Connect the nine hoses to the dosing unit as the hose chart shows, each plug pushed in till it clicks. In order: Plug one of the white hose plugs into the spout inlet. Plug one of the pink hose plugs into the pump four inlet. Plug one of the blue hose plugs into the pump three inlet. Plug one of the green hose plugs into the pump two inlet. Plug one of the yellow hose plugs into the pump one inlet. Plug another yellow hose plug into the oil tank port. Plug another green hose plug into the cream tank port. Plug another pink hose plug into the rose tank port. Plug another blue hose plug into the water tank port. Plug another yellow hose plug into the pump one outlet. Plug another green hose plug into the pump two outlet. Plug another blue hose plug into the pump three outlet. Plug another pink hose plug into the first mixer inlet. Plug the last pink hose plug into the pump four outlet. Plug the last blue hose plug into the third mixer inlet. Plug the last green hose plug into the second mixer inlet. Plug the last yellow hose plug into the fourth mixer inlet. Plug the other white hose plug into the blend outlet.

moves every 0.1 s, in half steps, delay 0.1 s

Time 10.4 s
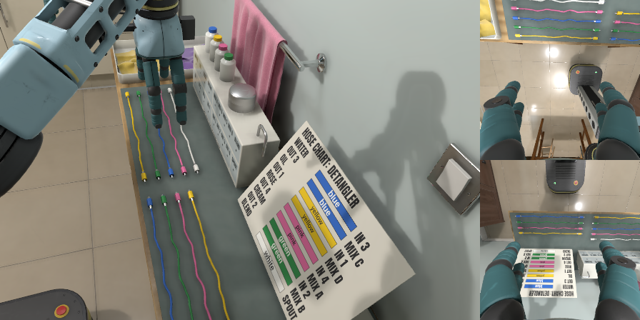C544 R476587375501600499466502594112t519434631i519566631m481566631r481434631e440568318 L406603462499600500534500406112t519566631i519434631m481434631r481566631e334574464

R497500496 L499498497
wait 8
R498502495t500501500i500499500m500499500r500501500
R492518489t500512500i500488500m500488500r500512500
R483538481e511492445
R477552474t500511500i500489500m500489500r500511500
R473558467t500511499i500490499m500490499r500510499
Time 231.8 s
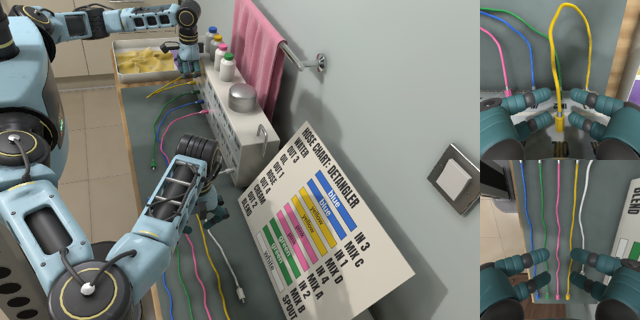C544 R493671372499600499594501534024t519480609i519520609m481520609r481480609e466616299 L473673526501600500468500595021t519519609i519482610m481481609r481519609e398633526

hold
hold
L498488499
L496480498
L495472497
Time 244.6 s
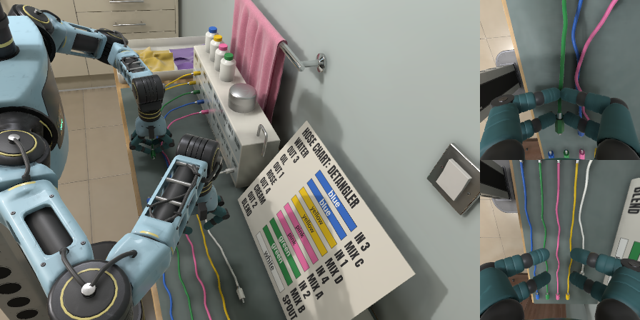C544 R493671372499600499594501534024t519480609i519520609m481520609r481480609e466616299 L455692451499600501597500523000t519507610i519493610m481487609r481512609e413645514

L499474515500480500500
L501474516500478500500
L503474517498474499500
L503474517498470499500
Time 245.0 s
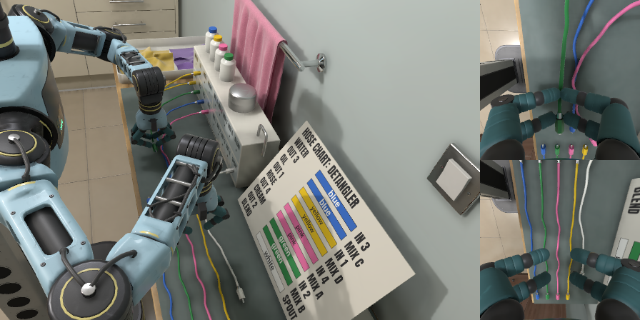C544 R493671372499600499594501534024t519480609i519520609m481520609r481480609e466616299 L456688454499600501594500534000t519507610i519493610m481487609r481512609e412644515

L504474520498466499500
L503474521498464499500e493482514
L504476524500462500500e494472517
L505476527500462500500
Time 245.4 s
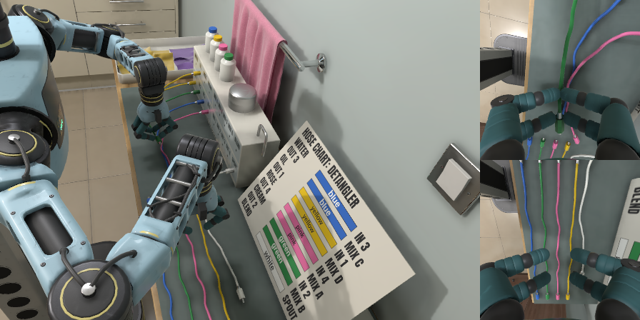C544 R493671372499600499594501534024t519480609i519520609m481520609r481480609e466616299 L456684457500600499585500552000t519507610i519493610m481487609r481512609e411642517

L507480528500460500500
L507482528498460499500
L507484528501460498500
L506486529501462498500
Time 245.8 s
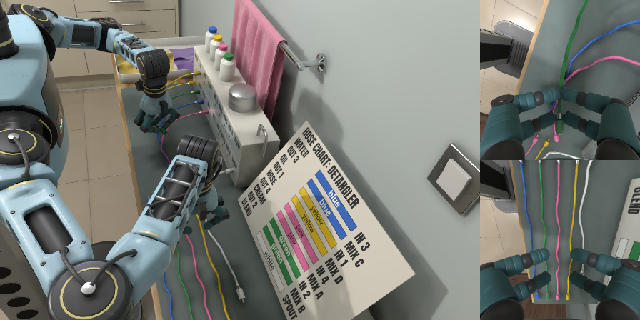C544 R493671372499600499594501534024t519480609i519520609m481520609r481480609e466615299 L458680462500600499570501571000t519507610i519493610m481487609r481512609e409639519

L505486531500462500500
L504488533500460500500
L505488536500458500500
L505490540500454500500
